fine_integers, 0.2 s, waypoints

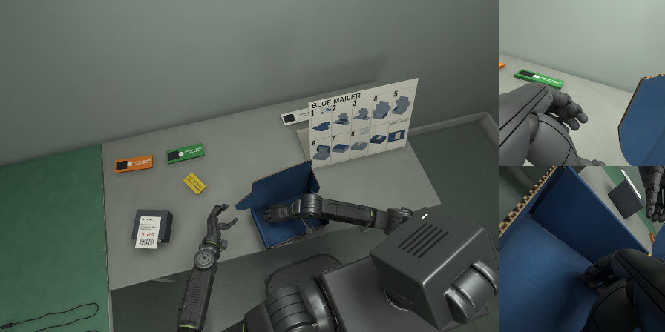R 361 99 814, 13 -1 -99, 24 97 2, 72, tips 11 -4 104, 16 80 105, 4 81 105, -10 81 102, -23 81 90. L 415 266 917, 30 -81 -51, -95 -31 -7, 45, tips 12 -11 105, 18 -68 105, 3 -68 105, -11 -69 102, -23 -70 92. Base. Camera 128 258 1947, 39 -10 -92, -32 -95 -3
36084,9885,81373,3600,29935,17,7155,1099,-383,10374,1641,8003,10492,359,8060,10518,-1045,8096,10238,-2322,8058,8955,41470,26649,91700,18671,-14122,11322,4479,1227,-1059,10477,1771,-6797,10523,334,-6797,10520,-1069,-6881,10198,-2304,-6997,9219,0,0,0

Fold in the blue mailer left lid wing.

36125,9733,80658,3578,29972,-54,6833,1236,-107,10429,1779,7949,10542,360,8062,10521,-1039,8091,10234,-2342,8176,8894,46523,24693,92421,16582,-15064,9890,4524,1260,-1040,10445,1772,-6807,10497,334,-6748,10510,-1067,-6889,10200,-2340,-6985,9214,6,-8,5
